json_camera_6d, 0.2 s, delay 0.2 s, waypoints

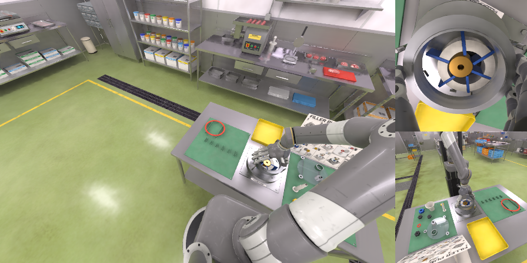R 468 190 862, 0 61 79, -99 -13 10, 152, tips 0 -103 170, 30 92 177, 0 98 173, -30 93 176. Base. Camera 911, 0 -60 -80
{"arm": {"position": [0.468, 0.190, 0.862], "rotation": [-0.164, 0.782, -0.601, -0.986, -0.130, 0.100], "gripper": 0.152, "thumb": [0.000, -0.103, 0.170], "index": [0.030, 0.092, 0.177], "middle": [0.000, 0.098, 0.173], "ring": [-0.030, 0.093, 0.176]}, "base": [0.000, 0.000, 0.000]}

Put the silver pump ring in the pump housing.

{"arm": {"position": [0.466, 0.189, 0.860], "rotation": [-0.163, 0.785, -0.598, -0.987, -0.132, 0.096], "gripper": 0.152, "thumb": [0.000, -0.080, 0.179], "index": [0.030, 0.080, 0.181], "middle": [0.000, 0.086, 0.178], "ring": [-0.030, 0.080, 0.181]}, "base": [0.000, 0.000, 0.000]}
